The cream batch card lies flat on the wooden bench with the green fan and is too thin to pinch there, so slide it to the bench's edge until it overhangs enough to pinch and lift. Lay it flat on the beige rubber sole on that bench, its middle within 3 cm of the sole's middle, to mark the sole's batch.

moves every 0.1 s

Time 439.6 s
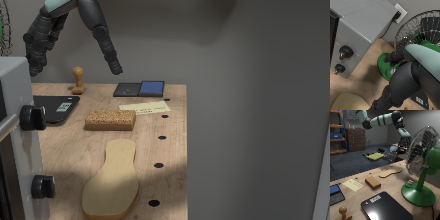C522 R466537379500600500400500506096t515488623i526605624m505606625r484606622l460602603e555505405

hold
B495500500
B483500500
B468500500
B455500500
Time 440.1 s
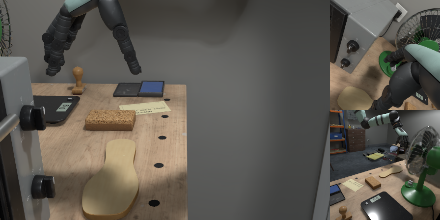C522 R475537378500600500400500506096t515488623i526605624m505606625r484606622l460602603e562505404

B448500501
B448500501
B454500500
B465500500
B480500500
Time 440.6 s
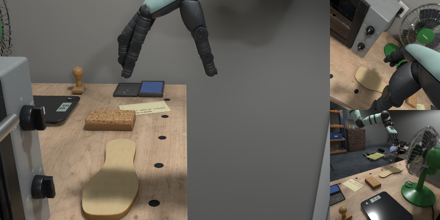C522 R500537377500600500400500505096t515488623i526605624m505606625r484606622l460602603e588505403

hold
hold
hold
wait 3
Rt500499500i500501500
Rt500494498i501508496m500504498r500502499
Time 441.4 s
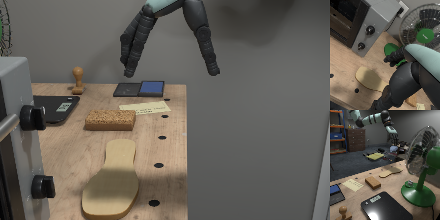C522 R500537377500600500400500506096t515488623i526606624m505606625r484606622l460602603e589505403

Rt500485492i502515491m500514492r499509495l499504497
Rt500479488i503524483m500522485r499514492l498509494
Rt500481487m500521484r498519486l496517486
Rt500489491i501512489r498518485l496518483
Ri501505494m500506494
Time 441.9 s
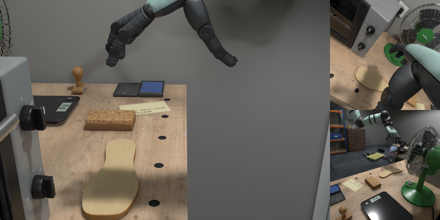C522 R500537377500600500400500506096t515465610i529629608m505630609r482624610l457615593e589505403

Rl499505494
Ri500501499l499504496
R500500501l499503496
R498501505501501500500l499503495
R494503512502501501500
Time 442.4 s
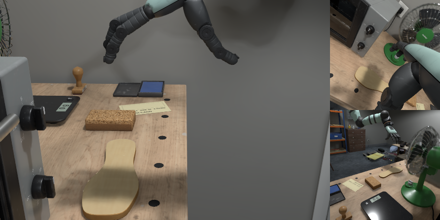C522 R500537378500600501400500506096t515463607i529632604m505633605r481633602l455624583e589505403

R489504521504502503500
R486505530505503504500
R483506537506504504500
R481508546507505505500
R480509552508505506500
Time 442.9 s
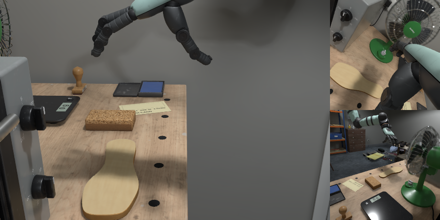C522 R492540396494599511401493512096t515463607i529632605m505633605r481633602l455625581e589507410

R480510557509505507500
R481511561510505508500
R484512564509504508500
R487512564508503508500
R491513563508503509500
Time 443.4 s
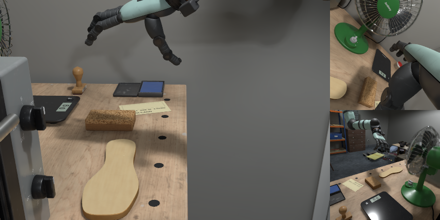C522 R482546431483594528404478517096t515463607i529632605m505633605r481633602l455625581e593511423

R495515559506502510500
R500517556505501509500
R504518551503500509500
R508518545501499509500
R513519539499498509500
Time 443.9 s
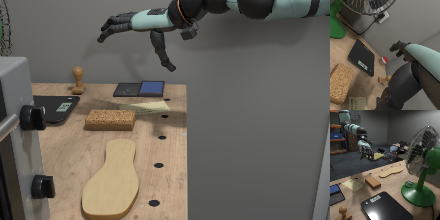C522 R482554458470588536409463517096t515463607i529632605m505633605r481633602l455625581e604515433

R516518532498498509500
R518518526496498508500
R519517519495498507500
R520515514494498507500
R520513509493498507500
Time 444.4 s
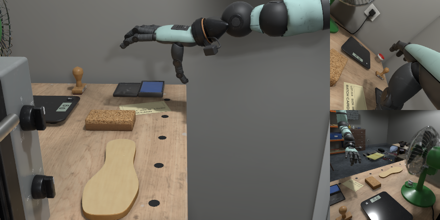C522 R492564473455585528415450517096t515463607i529632605m505633605r481633602l455625581e617517436

R519512507493498506500
R517510504494498505500
R514507502494499505500
R511505500495499504500
R509503500496499503500
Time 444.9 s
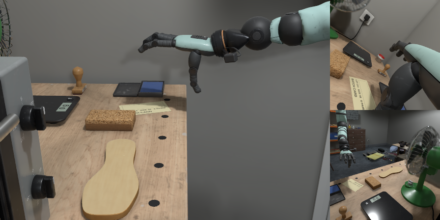C522 R500569475446583518420444520096t515463607i529632605m505633605r481633602l455625581e624518435

R506502500
hold
hold
hold
hold
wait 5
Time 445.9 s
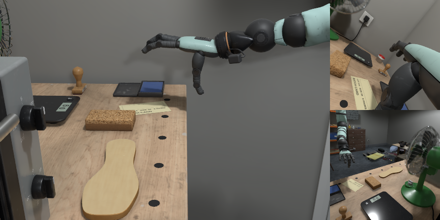C522 R502569474445582515421443521096t515463607i529632605m505633605r481633602l455625581e625518434

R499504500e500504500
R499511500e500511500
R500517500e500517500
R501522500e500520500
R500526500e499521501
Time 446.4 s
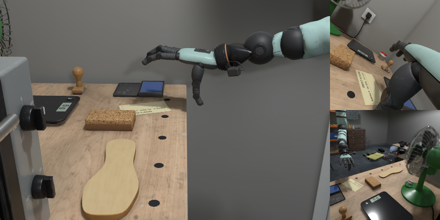C522 R502577474445582515421443521096t515463607i529632605m505633605r481633602l455625581e625525434

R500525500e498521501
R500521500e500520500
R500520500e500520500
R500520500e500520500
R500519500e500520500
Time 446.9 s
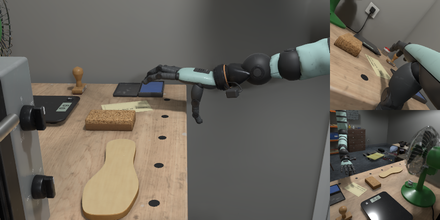C522 R501590474445582515421443521096t515463607i529632605m505633605r481633602l455625581e624536435

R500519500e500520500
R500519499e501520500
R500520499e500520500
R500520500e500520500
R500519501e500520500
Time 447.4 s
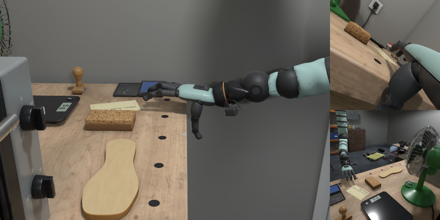C522 R501601474445582515421443521096t515463607i529632605m505633605r481633602l455625581e624547434

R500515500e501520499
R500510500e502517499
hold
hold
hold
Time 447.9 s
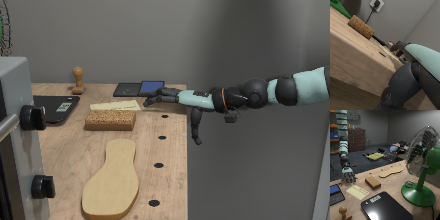C522 R501605474445582515421443521096t515463607i529632605m505633605r481633602l455625581e625554434

hold
hold
R499492500
R499482500
R499473500
R500466501
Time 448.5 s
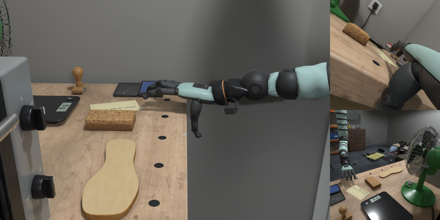C522 R501597474445582515421443521096t515463607i529632605m505633605r481633602l455625581e626554434

R498464500499500499500
R494466501499500497500
R485474505498500494500
R479484509498500491500
R479491508498500492500
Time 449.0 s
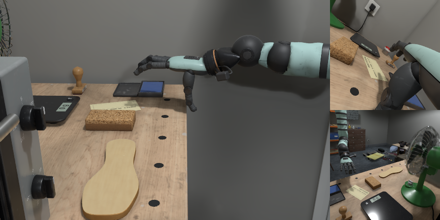C522 R496582477452587513416451523096t515463607i529632605m505633605r481633602l455625581e620553436

R484497504498500494500
R492500502499500496500
hold
R501500500
hold
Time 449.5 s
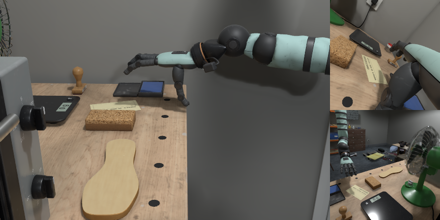C522 R492581478458590511413456524096t515463607i529632605m505633605r481633602l455625581e614553439

Rt501500500l500499503
Rt518511507i500502499m500501500
Rt549542510i500504498m500505501r500503499
Rt564580495i501508494m500515498r499505499
Rt541606470i501506496m500517497r499509497l500499501
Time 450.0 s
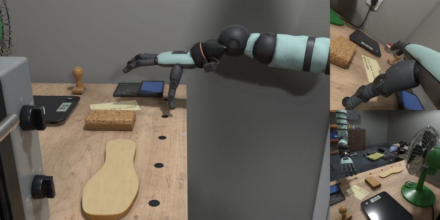C522 R492581478458590511413456523096t552488617i529636603m505638606r481635601l455624583e614553439

Rt494599459r499508496l500498502
Rt476560472i500502499r500505498
Ri500502498m500499501r500499501
Rt490505501i500498503m500490509r500496504
Rt492495509i498487512m500451524r503471519l502492508
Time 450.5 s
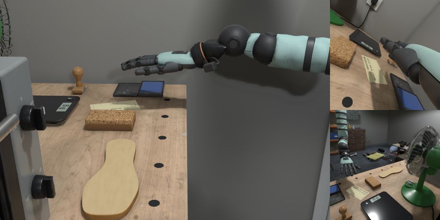C522 R492581478458590511413456524031t562600576i530642598m505650605r480642600l456622586e615553439

Rt487487515i498480517m500404504r508420513l509458519
Rt479482515i497478516m500404455r508401471l516423499
Rt480486510i498485509m500445439r505431444l514428463
Rt486493502i499490505r501478450l507461455
Rt493494501i499493503
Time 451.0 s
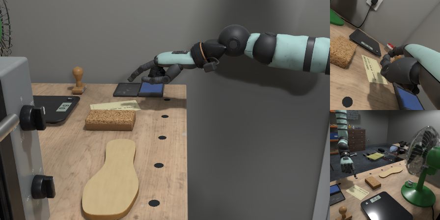C522 R492581478458590511413456524000t536582594i527615619m505540567r489536566l474536566e615553439

Rt497496500m500500496r500502493l500500492
R499500500l500501495
R494500503500500498500m500500499r500500499l500501496
R488501505499500496500
R482506507498500493500
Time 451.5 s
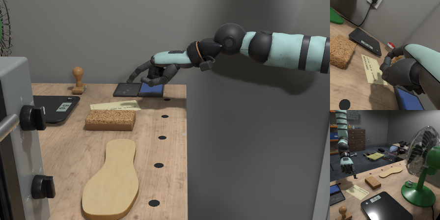C522 R489581479460591511412459524000t533578594i527611621m505540564r489537559l473536555e611552440

R482514508497500490500
R484520507498500492500
R489524505499500495500
R495522502
R498514501500500499500
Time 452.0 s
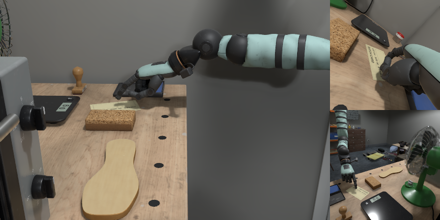C522 R482592482471596507408471525000t533578594i526610621m505540564r489537559l473536555e600549445

R500507500
hold
hold
hold
R500501499
R500503499
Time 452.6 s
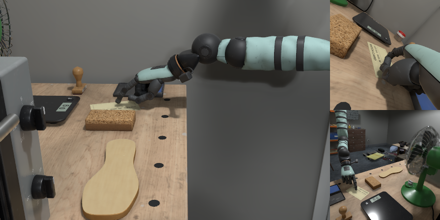C522 R482594482472596508408471525000t533578594i526610621m505540564r489537559l473536555e600549445

R500505498
R501505497
R501505497
R501505499
R500505500
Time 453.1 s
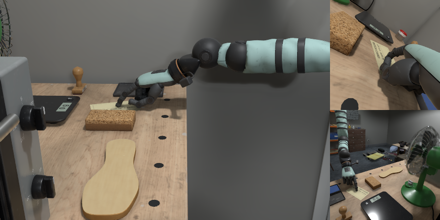C522 R482597481472596508408471525000t533578594i527611621m505540564r489537559l473536555e600549445

R501505500
R500499500
Ri500497501
hold
Ri500497501
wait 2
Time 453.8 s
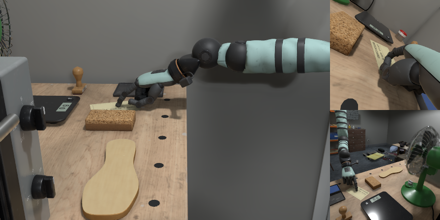C522 R482597481472596508408471525000t533578594i526610621m505540564r489537559l473536555e600549445

R501502499i500498501
R502504499
R509503499
R517503500i500496502
R528503499
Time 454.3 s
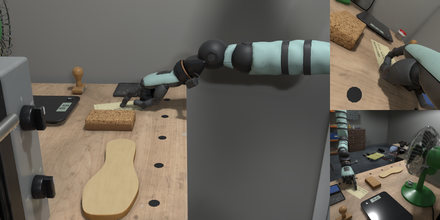C522 R487597481471595508408470525000t533578594i527613620m505540564r489537559l473536555e603550444

R535502499
R541502498
R542502498
R542503498
R541503498
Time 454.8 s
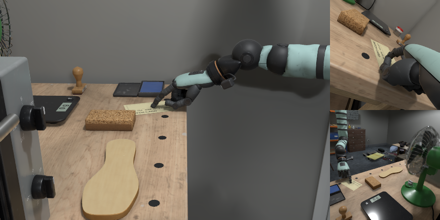C522 R508597479471595508408470525000t533578594i527613621m505540564r489537559l473536555e621553436

R541503499i499494502
R539503500
R529503500i499493502
R519502500i499492503
R509497500i499491503
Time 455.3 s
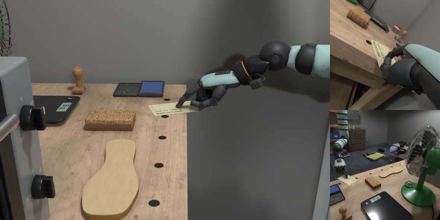C522 R523597479471595508408470525000t533578594i527611621m505540564r489537559l473536555e633553428

R504492499
R501493499
Ri500501500
Ri501505498
Ri501505498
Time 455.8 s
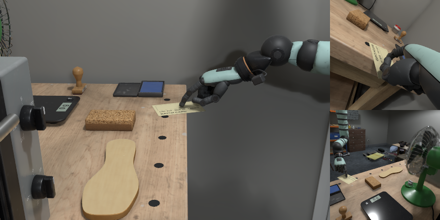C522 R524595479472596508408471525000t533578594i526608622m505540564r489537559l473536555e633553428

R500499500
R500493501
R500485501i500501500
R499476501500500501500
R497471500500500502500
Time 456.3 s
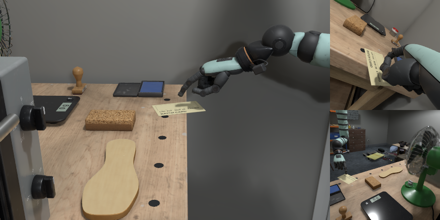C522 R524587479471595508408470525000t533578594i526610621m505540564r489537559l473536555e633553428

R494477496502500506500
R493487491503500510500
R496496490502500510500
R497499495501500507500
R498500498501500503500
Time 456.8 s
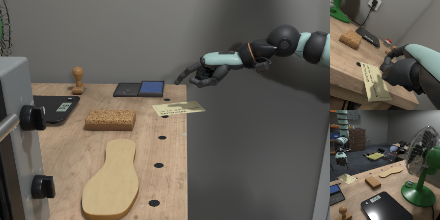C522 R520581476458590511413457524000t533578594i526610621m505540564r489537559l473536555e636553426

hold
hold
hold
Rt500498503m500500501
Rt499485516i500499501m500498512r500498505l500500501
Rt494456530i500497502m500510541r501499527l501496514
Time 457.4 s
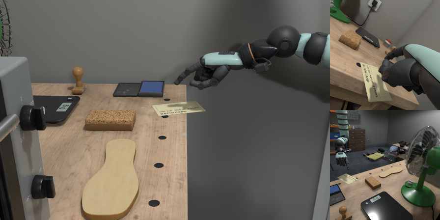C522 R520581476458590511413457523000t532569605i526610622m505538572r489535563l473536556e637553426

Rt489429527i500496503m500541556r499521555l499507541
Rt485430512m500564544r496556555l492541551
Rt487452499m500554518r495568531l488562533
Rm500528502l489554506
Rm500510499r498520498l495525495
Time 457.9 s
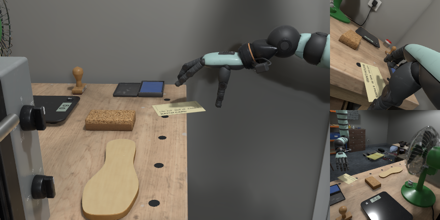C522 R520581476458590511413457523096t516491624i526606624m505603625r485600623l463590608e637553426

Rr499507499l498510496
R500501500500500501500l499505498
R501503500501500503500t500499500r500501500l499504498
R501507499501500506500
R501515500502500508500
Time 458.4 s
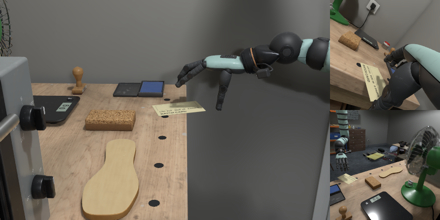C522 R520584476452587513416451523096t515488623i526606624m505606625r484607622l460602603e638552425

R501523501502500509500
R501527500502500507500
R500527499501500504500
R500520499501500502500
R500512500
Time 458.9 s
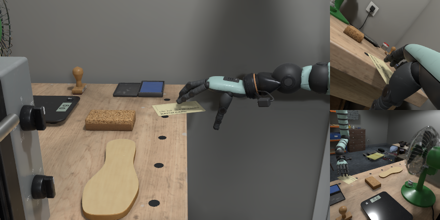C522 R520595476445582515421443521096t515488623i526606624m505606625r484606622l460602603e639552424

R500506500
hold
hold
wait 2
R500499500501500504500t500504501i499494501m500497500r500497500l500498501
R501498501502500508500t500508501i499491501m500493500r501494500l501496502
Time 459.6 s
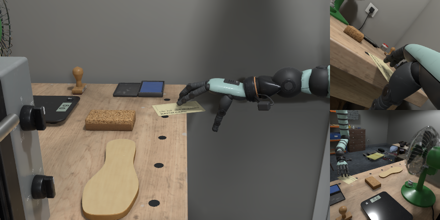C522 R520596476441579516423439520096t515489623i526602625m505604625r484604622l461600604e639552424

R502499501502500509500t500510501i499489500m500490500r501491500l501494503
R501499501502500510500t500511501i499490500m500490500r501491500l501494503
R500499501502500510500t500509500i499490500m500490500r501490500l502493503
R500499501502500509500t500506500i499490500m500490500r501490500l502491502
R500499501502500509500i499490500m500489500r501490500l502490502
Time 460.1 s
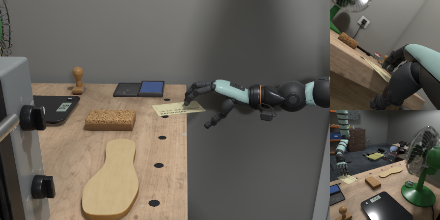C522 R520595477428567519435426518067t515504625i524585625m505588625r486588622l464586609e638552423

R500499501502500510500t500501498i499490500m500489500r501490500l502491500
R500499501503500510500t500505499i499489500m500489500r501489500l502491500
R500499502503500509500t500508500i499489500m500489500r501489500l502491500
R500499502502500509500t500510500i499489500m500489500r501489500l502490500
R500499502502500509500t500511500i499490500m500489500r501489500l502490500
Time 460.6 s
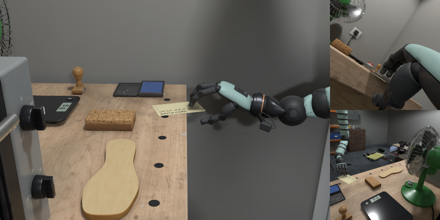C522 R520594478417552522450414514040t515514624i522567625m505570625r487571622l467571610e635553426

R500500501502500509500t500511500i499490500m500489500r501489500l502490500
R499500501502500509500t500511500i500495500m500493500r501494500
Rt500511500i500496500m500495500r501494499l501495500
Rt500511500m500497500r500495499l501496500
R500500500500500500500t500505500i500499500m500499500
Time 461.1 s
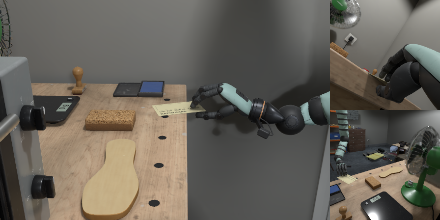C522 R520593478413543524459410511014t515531624i522559625m505559625r488559621l469561610e631553429

R500500500t500503499i500496499m500497499r501494500l501494500
Rt500500501i500498500m500499500r500500501l500498500
Rt500503500i500496500m500496500r500498500l501496500
Rt500504500i500496500m500496500r500495500l501495500
Rt500506500i500495500m500495500
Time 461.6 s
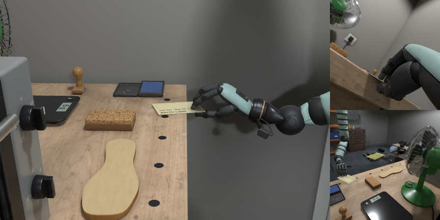C522 R519593478413543524459410511005t515534624i521554625m505555625r489554622l470554610e631553429

Ri500496500m500496500r500496500
Rt500501500i500499500m500501500r500497500l500498500
Rt500504498i500497498m500500499r500496500l501497500
Rt501509497i500495498m500498499r500498499
Rt501511496i499494497m500497499r500497499
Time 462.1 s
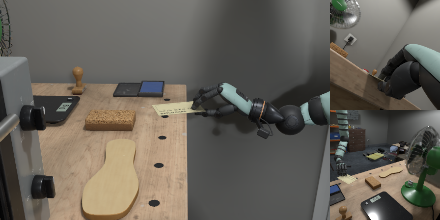C522 R519593478413542524459409511000t515538624i521553625m505554625r489552622l471550610e631553429

Rt501509497r500496498
Ri499493498m500497499r500496498
hold
hold
Rr500497499
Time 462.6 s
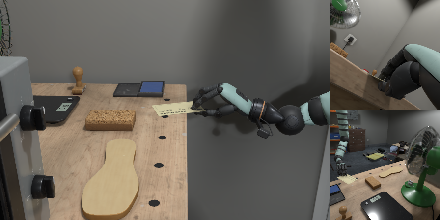C522 R519593478413542524459409511000t515538623i521552626m505553625r489551622l471550610e631553429

R501495499500500501500
R501485498500500502500
R498474491501499503500
R492466481501499504500
R489464472501498504500
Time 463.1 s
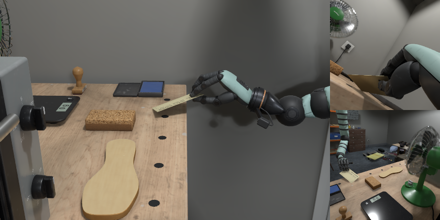C522 R517581472410537523464407509000t515539623i521552625m505552624r489549621l471550610e636553426

R488468465501497503500
R486475460500497502500
R484479457500497501500
R483483456500496501500i499493497l500499500
R482487455500496500500
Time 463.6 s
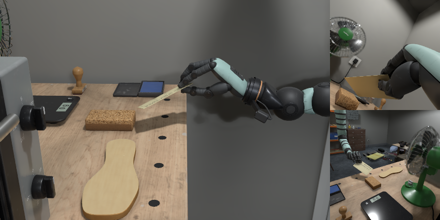C522 R508568449408535517466406507000t515539623i521551625m505551624r489549621l472549610e643552430

R481490454500496500500
R481494454500495500500
R481497455500495499500
R482498453500496498500
R483501451500496498500
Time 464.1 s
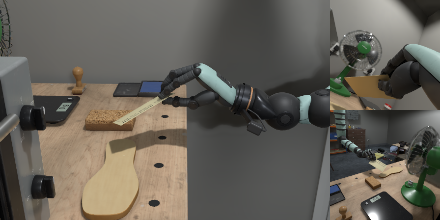C522 R498566423408537509463407504000t515539623i521551625m505551624r489549621l472549610e634553435

R482505452500496498500
R481508455500497498500
R482510459500497498500
R486511466500498498500
R490510475500499498500
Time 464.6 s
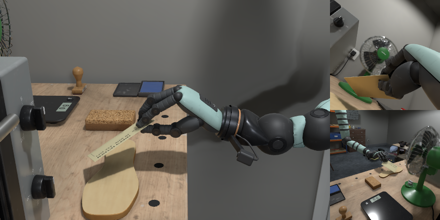C522 R489570402408540505461408502000t515539623i521551625m505551624r489549621l472549610e619553429

R494506484
hold
hold
hold
R500500500
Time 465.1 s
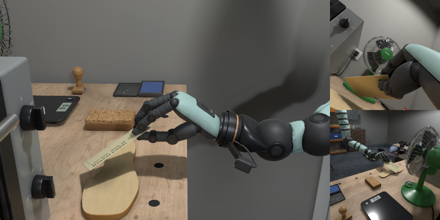C522 R487572398409540505460409502000t515539623i521551625m505551624r489549621l472549610e616553427

R500504500500500498500
R500511500500500497500
R499517500500500495500
R499519501500500492500
R499520501500500490500t500506498m500499499r500498499
